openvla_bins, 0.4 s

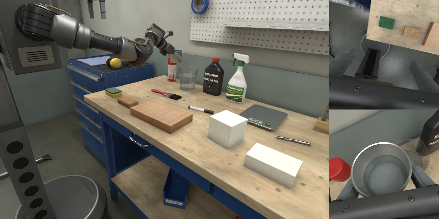R 75 -341 1265, 69 41 60, 47 39 -79, 82. L -343 -477 1000, -1 90 43, 70 31 -64, 110. Camera 1343, 1 -90 -43

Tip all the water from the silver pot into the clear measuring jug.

129 128 127 128 129 128 168 128 128 128 128 128 128 255
